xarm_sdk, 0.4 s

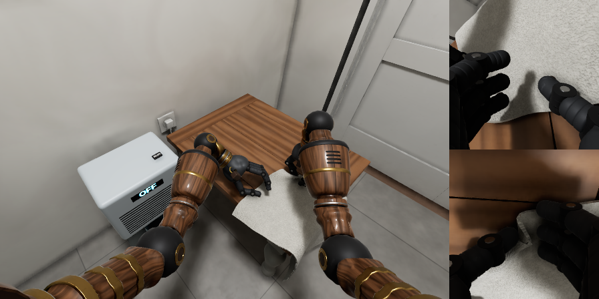R 634 -234 470, 0 0 -100, -60 -80 0, 16, tips 0 -14 141, 23 20 145, 0 19 145, -23 19 145. L 564 -96 482, -30 -79 -53, -38 61 -69, 26, tips 0 22 145, 23 -21 146, 0 -21 146, -23 -21 146. Head 3 46. Camera 130 4 1104, 70 3 -72, 5 -100 0
right.set_servo_cartesian([633.5, -233.8, 469.6, -180.0, -0.1, -36.8])
right.set_gripper_position(105)
right.move_thumb(0.0, -14.0, 140.7)
right.move_index(23.0, 19.7, 145.2)
right.move_middle(0.0, 19.3, 144.9)
right.move_ring(-23.0, 19.4, 144.8)
left.set_servo_cartesian([564.1, -96.2, 482.0, -127.6, -28.9, 179.6])
left.set_gripper_position(173)
left.move_thumb(0.0, 22.4, 144.8)
left.move_index(23.0, -21.3, 146.2)
left.move_middle(0.0, -21.0, 146.4)
left.move_ring(-23.0, -21.2, 146.2)
head.move(2.8, 45.7)

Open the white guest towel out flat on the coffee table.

right.set_servo_cartesian([633.6, -231.6, 468.2, -179.8, -0.1, -36.7])
right.move_thumb(0.0, -15.8, 142.8)
right.move_index(23.0, 16.7, 145.2)
right.move_middle(0.0, 17.4, 145.9)
right.move_ring(-23.0, 16.5, 145.8)
left.set_servo_cartesian([564.1, -96.3, 479.8, -127.6, -29.0, 179.7])
left.set_gripper_position(216)
left.move_thumb(0.0, 28.7, 146.4)
left.move_index(23.0, -21.2, 146.2)
left.move_middle(0.0, -21.6, 146.6)
left.move_ring(-23.0, -21.1, 146.3)
